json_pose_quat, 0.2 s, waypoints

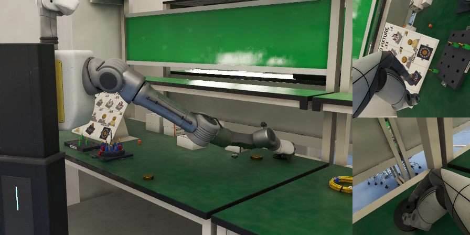R 649 -824 19, 77 16 -61, 20 -98 0, 15, tips 15 28 134, 16 70 135, 7 47 76, -11 43 68. L 558 301 180, 44 26 -86, -64 76 -9, 10, tips 15 -32 134, 17 -70 135, 7 -47 80, -11 -44 71. Base. Camera -1227 -861 515, 94 28 -18, 28 -96 0
{"right": {"position": [0.649, -0.824, 0.019], "rotation": [0.046, -0.894, -0.091, -0.437], "gripper": 0.015, "thumb": [0.015, 0.028, 0.134], "index": [0.016, 0.070, 0.135], "middle": [0.007, 0.047, 0.076], "ring": [-0.011, 0.043, 0.068]}, "left": {"position": [0.558, 0.301, 0.180], "rotation": [0.260, -0.341, 0.902, 0.047], "gripper": 0.010, "thumb": [0.015, -0.032, 0.134], "index": [0.017, -0.070, 0.135], "middle": [0.007, -0.047, 0.080], "ring": [-0.011, -0.044, 0.071]}, "base": [0.000, 0.000, 0.000]}

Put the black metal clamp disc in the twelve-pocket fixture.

{"right": {"position": [0.649, -0.824, 0.021], "rotation": [0.045, -0.895, -0.092, -0.435], "gripper": 0.000, "thumb": [0.016, 0.047, 0.128], "index": [0.019, 0.049, 0.129], "middle": [0.007, 0.047, 0.074], "ring": [-0.011, 0.043, 0.066]}, "left": {"position": [0.558, 0.300, 0.180], "thumb": [0.016, -0.032, 0.134], "index": [0.016, -0.070, 0.135]}}
